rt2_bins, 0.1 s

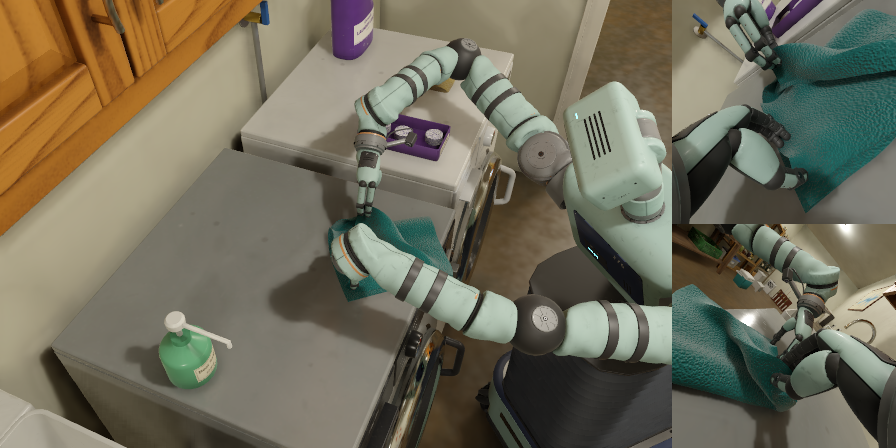R 551 -271 58, 19 28 -94, 54 77 34, 0, tips 14 37 102, 16 49 105, 4 48 104. L 633 -166 15, 0 -2 -100, 9 100 -2, 40, tips 12 -13 104, 18 -66 105, 4 -65 105. Camera 893 501 892, -23 -65 -72, -93 36 -3

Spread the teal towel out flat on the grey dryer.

0 128 128 128 128 128 128 255 128 128 128 128 128 128 128 128 128 128 128 128 128 128 128 185 129 121 126 128 132 127 128 130 128
